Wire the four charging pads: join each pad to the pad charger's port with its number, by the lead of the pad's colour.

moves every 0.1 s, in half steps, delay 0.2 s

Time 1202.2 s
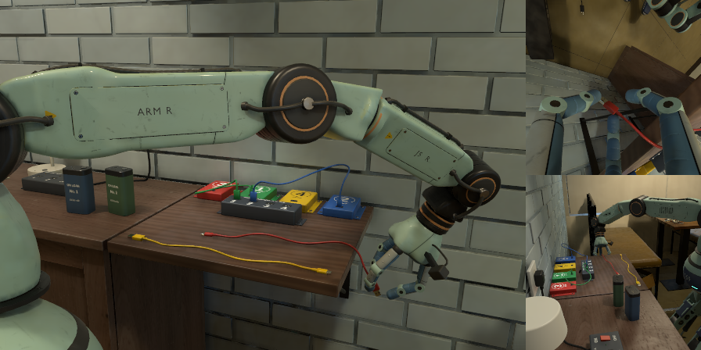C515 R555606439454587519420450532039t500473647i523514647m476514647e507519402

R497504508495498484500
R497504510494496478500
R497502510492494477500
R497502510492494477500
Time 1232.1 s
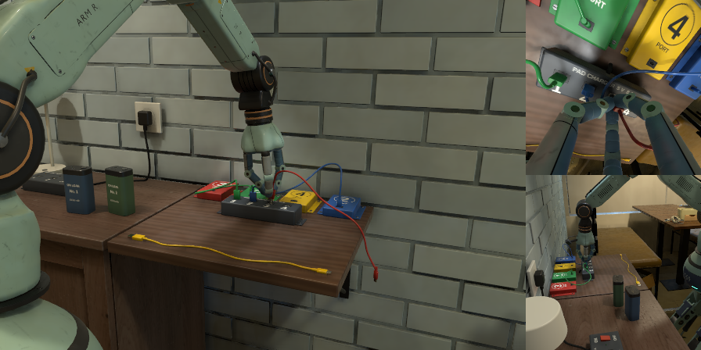C515 R504576489514599498591486460001t500494645i509503647m490504646e456465430

R500502500
hold
hold
R500500500
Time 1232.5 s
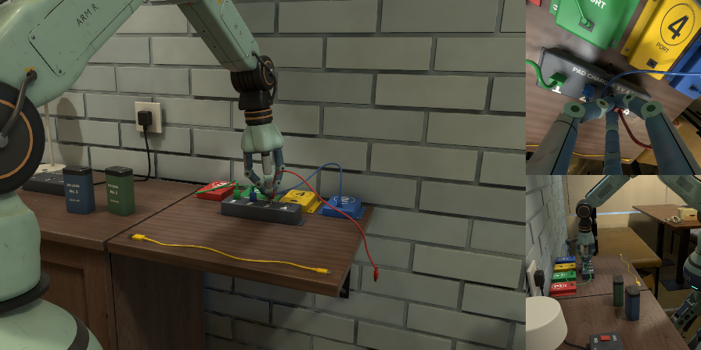C515 R504576489514599498591486460001t500494645i509503647m490504646e455465430

hold
R500500500
hold
hold
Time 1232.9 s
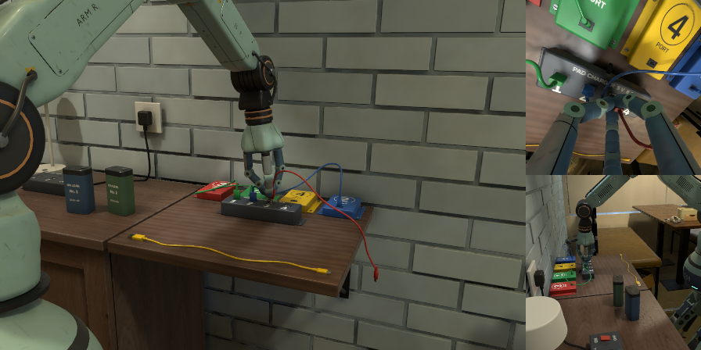C515 R504576489514599498591486460001t500494645i509503647m490504646e455465430

hold
hold
R498500499
hold
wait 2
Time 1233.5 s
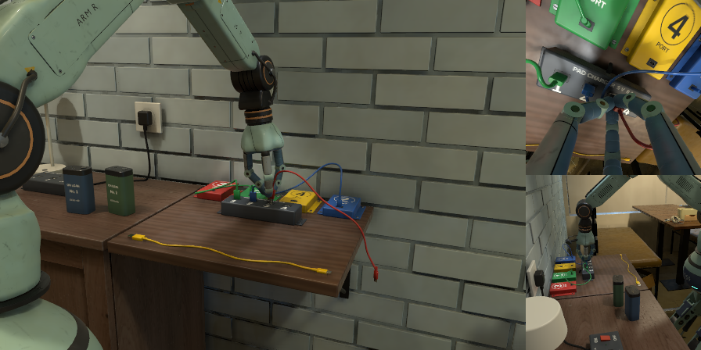C515 R503575489514599498591486460001t500494645i509503647m490504646e455465430

hold
R500502500
hold
hold
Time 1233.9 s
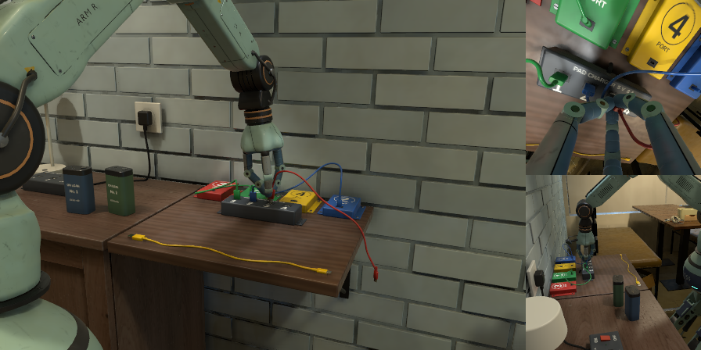C515 R503575489514599498591486460001t500494645i509503647m490504646e455465430

hold
R497502500
hold
Ri489496495
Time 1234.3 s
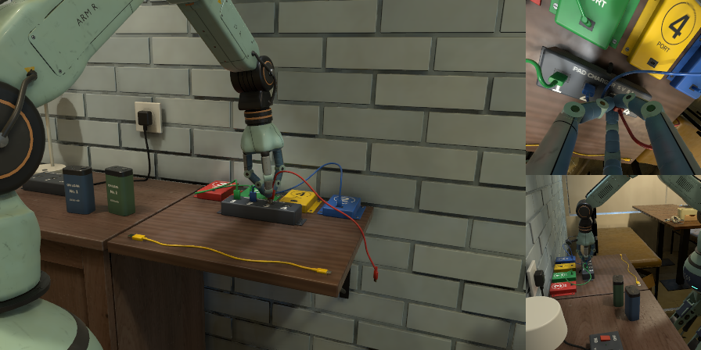C515 R503576489514599498591486460001t500494645i509503647m490503646e455465430

R500500500
hold
hold
R500502500
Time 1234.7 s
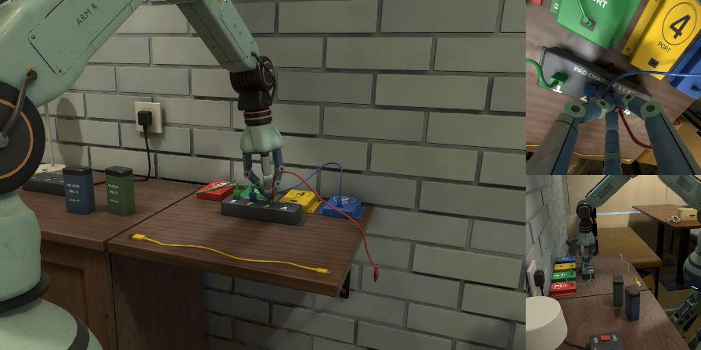C515 R503576489514599498591486460000t500495645i509503647m490503646e455465430

hold
R500504500
hold
R500504500
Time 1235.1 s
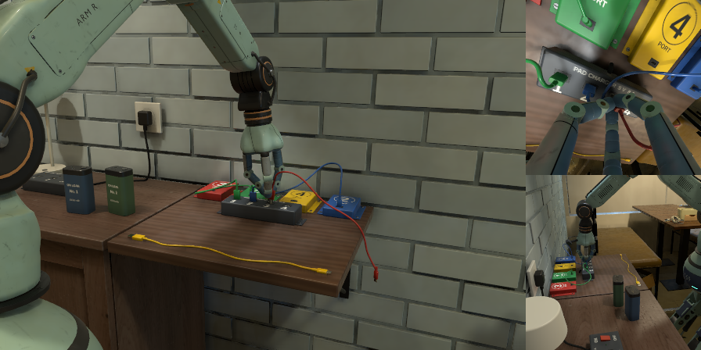C515 R503576489514599498591486460000t500495645i509503647m490503646e455465430

R502504501
hold
hold
R500506500
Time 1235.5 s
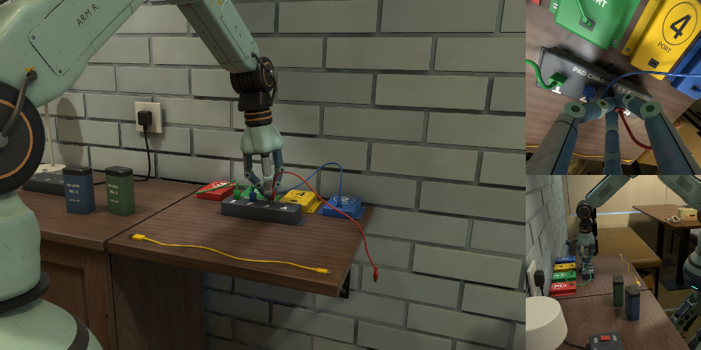C515 R503576489514599498591486460000t500495645i509503647m490503646e456465430

hold
hold
hold
hold
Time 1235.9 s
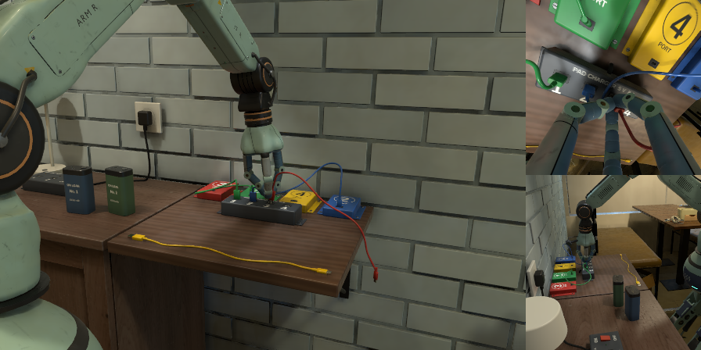C515 R503576489514599498591486460000t500495645i509503647m490503646e456465430

R502506501500500503500
R502506501503500507500
R502506501504500508500
R500506500504500508500
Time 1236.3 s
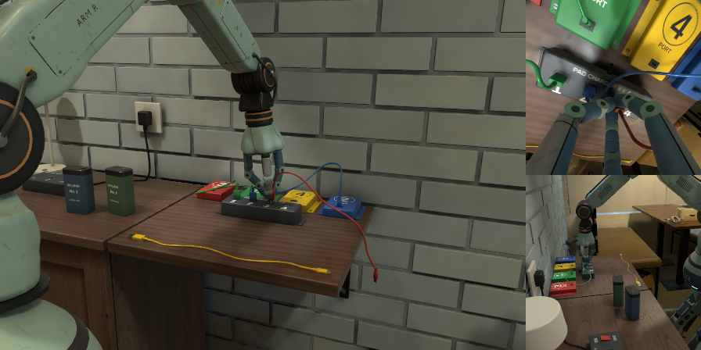C515 R503576489512599499591489460000t500495645i509503647m490503646e456465430

R500506500503500510500
R500506500503500510500
R500506500503500510500
R502506501503500510500
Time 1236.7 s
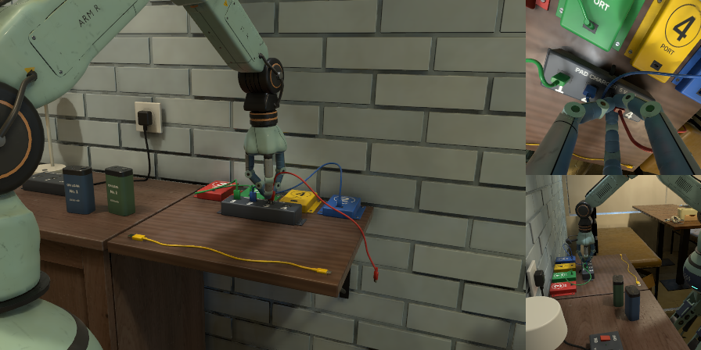C515 R503577489505600502592496460000t500495645i509502647m490503646e458466430

R502506501503500510500
R501506498503500510500
R501504498503500510500
R502504501504500508500
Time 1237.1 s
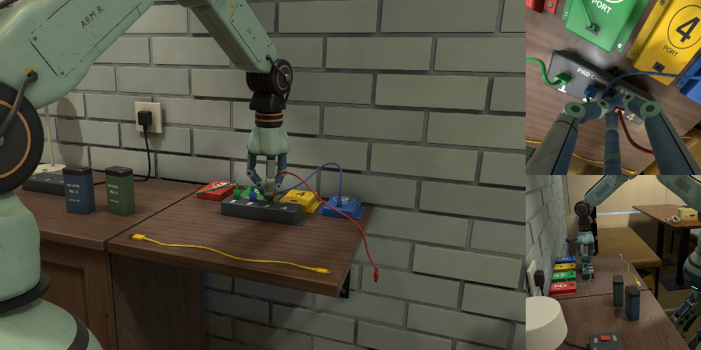C515 R503577489499600504592503460000t500495645i509502647m490503646e460467429

R502504501504500508500
R500504500503500507500
hold
R500504500500500503500
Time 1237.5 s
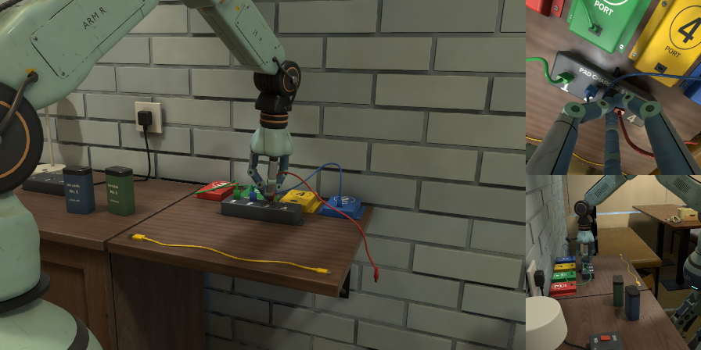C515 R503577489493600506591509461000t500495645i509502647m490503646e462467429

hold
hold
hold
hold
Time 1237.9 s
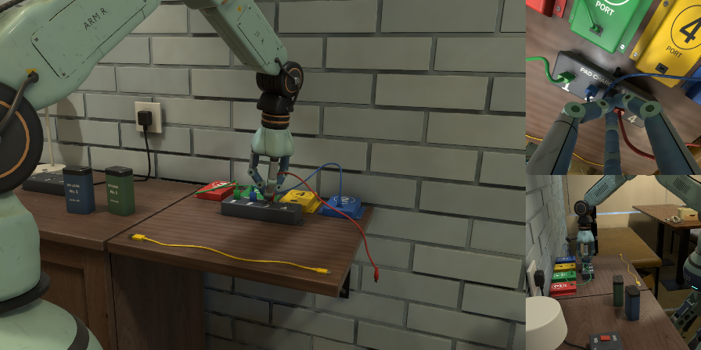C515 R503577489492599507591510461000t500495645i509502647m490503646e462468429

hold
R500502500
hold
hold
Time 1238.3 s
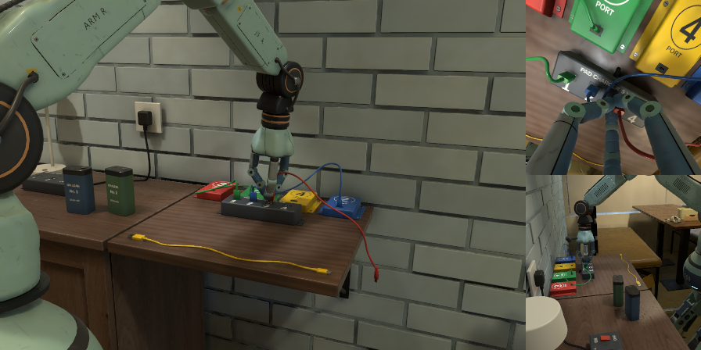C515 R503577489492599507591510461000t500495645i509502647m490503646e462467429

Rt500501499i491498495m509498496
Rt500496501i497501498m503501498
Rt500489502i504505500m497505500
Rt500488502i507507500m495506500
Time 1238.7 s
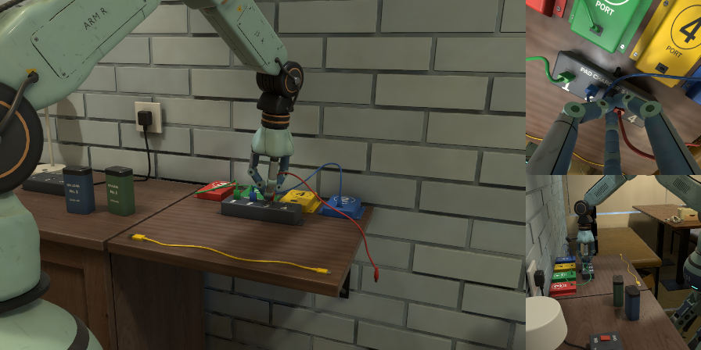C515 R503577489492599507591510461001t500494645i509502647m490503646e462467429

Rt500488502i507507500m494506501
Rt500490501
Rt500492501i502502500m498501500
Rt500493502
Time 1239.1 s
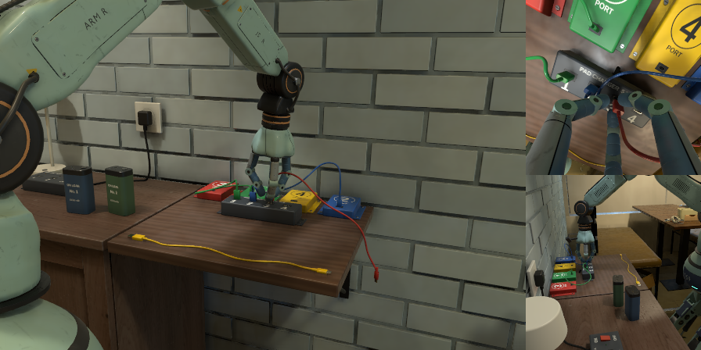C515 R504577489492599507591510461019t500484646i516509646m484509647e462468428

Ri499500500
hold
Rt500496502
hold
Rt500497502
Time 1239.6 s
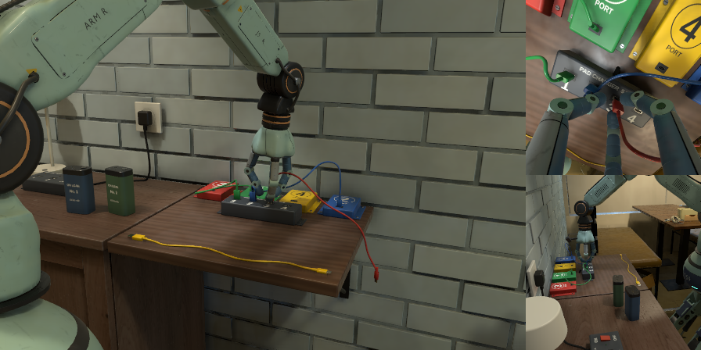C515 R504577489492599507591510461021t500482647i515509646m484509646e462468428

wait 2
Rt500497501
hold
Rt500498501
hold
R499500502
R502498501
R503494500498500499500
R503492500498498499500
R503490500497498500500
R506488499497498500500t500499500
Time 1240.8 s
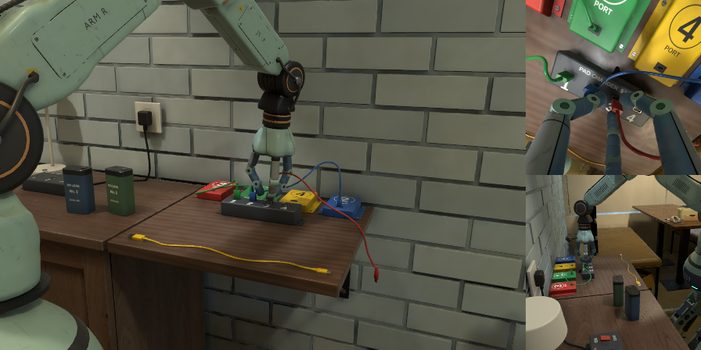C515 R504576489492600506591510461021t500481647i515509646m484509646e462467428

R506488499498498499500
R504490498498498499500
R501492498
R503494500497498500500
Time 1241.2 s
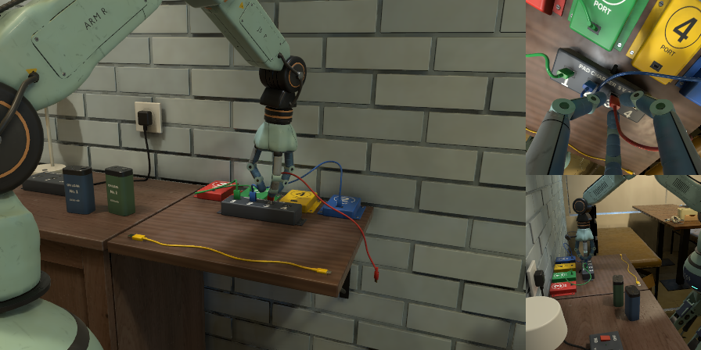C515 R505574489492600504592509462021t500481647i515509646m484509646e462467428

R503496500t500501499
Rt500502499
hold
Rt500501500
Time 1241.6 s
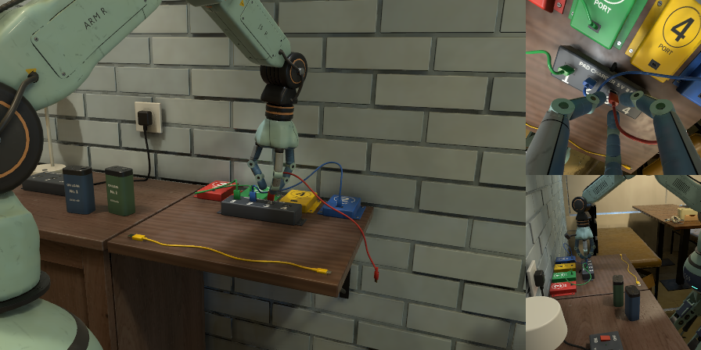C515 R506573489492600503593508463021t500481647i515509646m484509646e463467428

hold
Rt500504500i497498500m504498500
Rt500505500
R500498500t500505500i496497500m504498500
Rt500504500i496497500m504498500
Rt500501499i498499499m502499499
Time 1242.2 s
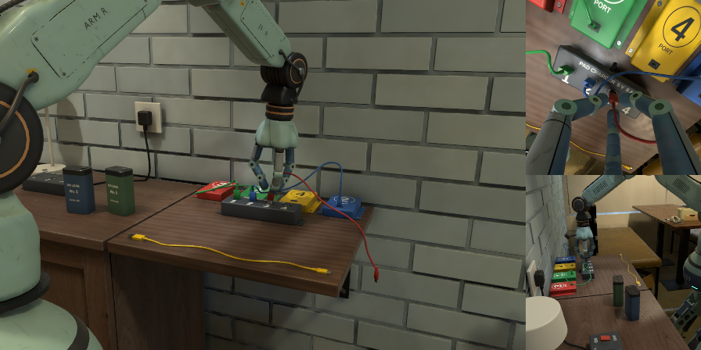C515 R506573489492600503593508463014t500486646i513508646m487508647e463467428

Rt500506497i492496496m508495496
Rt500503499i496498498m504498498
Rt500508497i491494495m510494495
Rt500510494i486492491m515492490
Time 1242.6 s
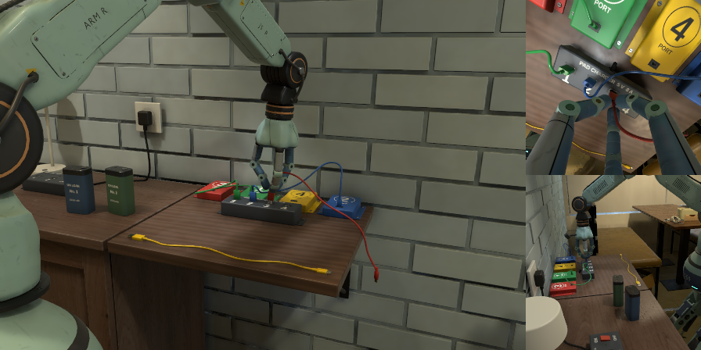C515 R506573489492600503593508463004t500490645i508505645m491505645e463467428

Rt500511494i485491490m516491489
Ri486492491m515491490
hold
hold
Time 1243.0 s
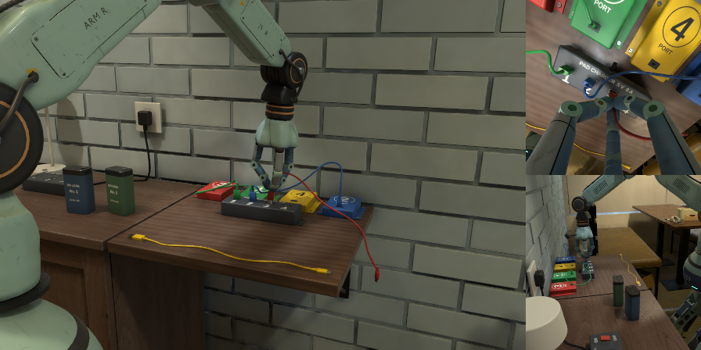C515 R506573489492600503593508463001t500492644i507504644m492504645e463467428

R497498500t500510495m515492491
Ri487493492m514492491
Rt500509495
Ri488493492
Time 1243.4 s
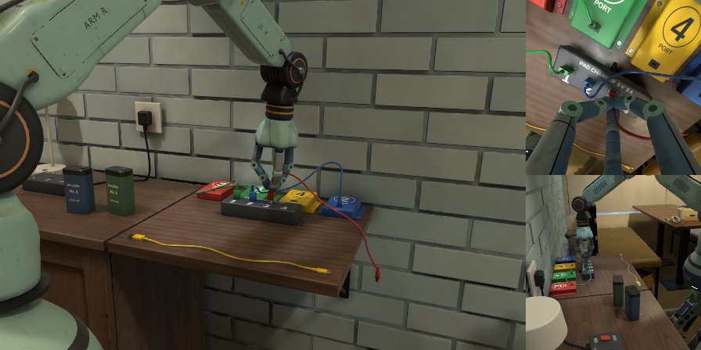C515 R505573489492600503593508463001t500492645i507504644m492504645e462467428

Rt500508496i489494494m512493493
Rt500507496
Rt500510494i486492491m515491490
R501500498t500511494i485492490m516491489
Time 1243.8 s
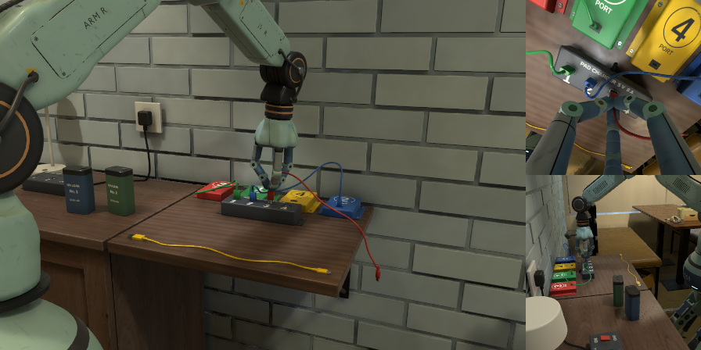C515 R505572489492600503593508463001t500492645i507504645m492504645e462467428

Rm517491489
hold
hold
R500502500
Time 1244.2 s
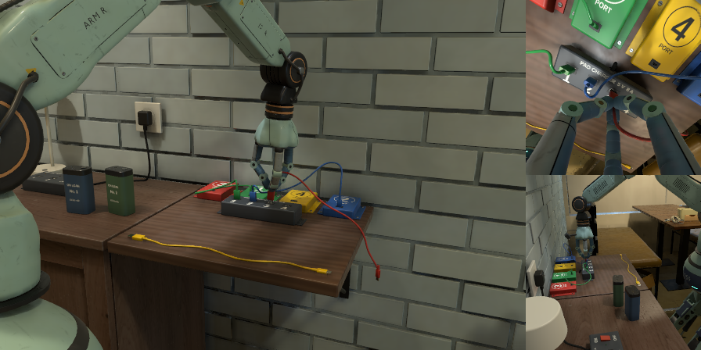C515 R505572489492600503593508463001t500492645i507504645m492504645e462467428

hold
R500502500
hold
hold
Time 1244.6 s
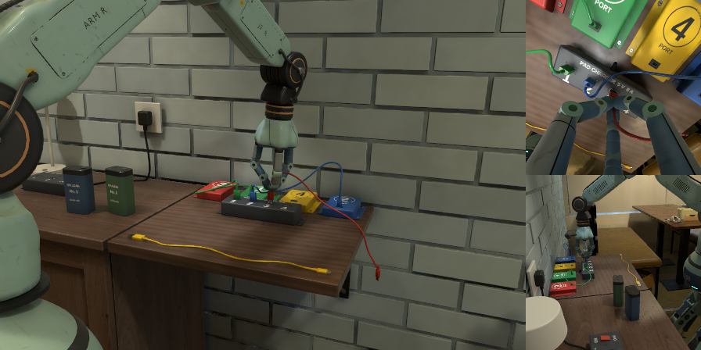C515 R505573488492600503593508463001t500492645i507504645m492504645e462467428

hold
R499504502
hold
R497504500
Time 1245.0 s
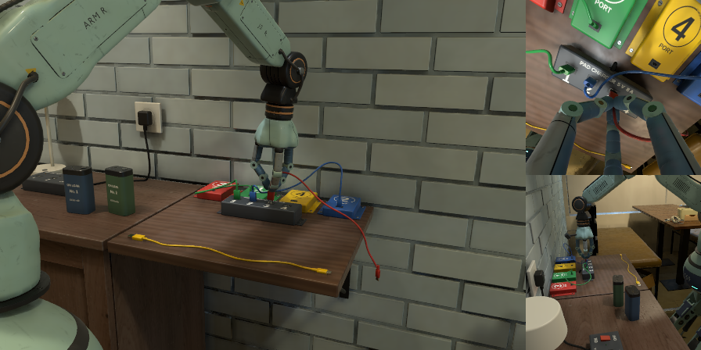C515 R505573489492600503593508463001t500492645i507504645m492504645e462467428

R497504500
R497506500
R499506502
R499506502
